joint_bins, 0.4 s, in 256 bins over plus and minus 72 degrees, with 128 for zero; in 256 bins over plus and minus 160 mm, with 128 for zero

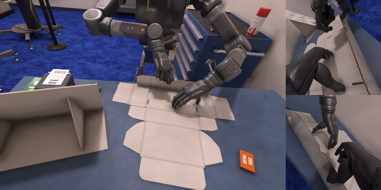R joints 71 13 -88 103 31 -68 63, 439 112 68, 10 7 -99, 82 56 13, 26, tips 16 19 106, 16 77 107, 6 43 74, -10 40 66, -22 39 60. L joints 44 45 -42 85 86 -68 -51, 498 234 15, 3 -2 -100, -33 94 -2, 96, tips 17 12 122, 21 -106 124, 4 -109 125, -13 -107 122, -28 -104 102. Torso joints 301. Base. Camera 1017 109 503, -72 -11 -69, -23 97 8

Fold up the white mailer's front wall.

127 125 127 112 130 140 121 71 128 127 129 128 128 128 128 128 128 128 128 128 128 128 128 128 128 128 128 128 128 128 234 127 127 128 128 128 128 128 129 128 128 128 128 128 128 128 128 128 128 128
